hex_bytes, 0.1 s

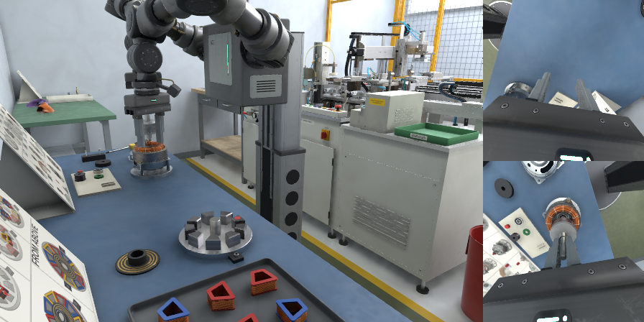R -311 174 1126, 0 100 1, 97 -1 26, 11. L -241 215 886, -1 100 -1, -61 -1 -79, 50. Base. Camera 390, 0 30 96, 100 1 0

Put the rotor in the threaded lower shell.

800800800800800800FFF8008008008008008008C3800800800
